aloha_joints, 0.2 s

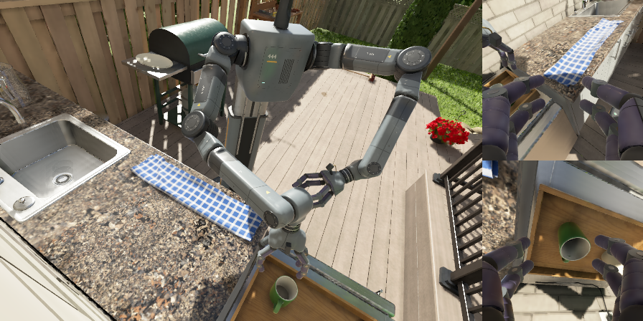R joints 53 25 -47 65 -138 80 140, 787 -149 105, 28 0 -96, 41 90 12, 104, tips 22 -61 176, 22 62 176, -22 61 176, -22 -62 176. L joints 112 37 -147 97 -155 -39 -51, 554 26 154, 0 -88 -47, -97 12 -23, 60, tips 22 40 176, 22 -39 176, -22 -40 176, -22 39 176. Torso joints 833. Camera 1010 -460 864, -66 28 -69, 26 96 14
[1.947, 0.641, -2.569, 1.700, -2.704, -0.685, -0.892, 0.40, 0.022, 0.040, 0.176, 0.022, -0.039, 0.176, -0.022, -0.040, 0.176, -0.022, 0.039, 0.176, 0.918, 0.439, -0.812, 1.128, -2.402, 1.404, 2.444, 0.68, 0.022, -0.061, 0.176, 0.022, 0.062, 0.176, -0.022, 0.061, 0.176, -0.022, -0.062, 0.176, 0.833]

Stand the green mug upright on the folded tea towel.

[1.946, 0.641, -2.569, 1.699, -2.705, -0.687, -0.892, 0.40, 0.022, 0.039, 0.176, 0.022, -0.039, 0.176, -0.022, -0.039, 0.176, -0.022, 0.040, 0.176, 0.973, 0.339, -0.818, 0.940, -2.432, 1.330, 2.393, 0.68, 0.022, -0.061, 0.176, 0.022, 0.062, 0.176, -0.022, 0.061, 0.176, -0.022, -0.062, 0.176, 0.833]
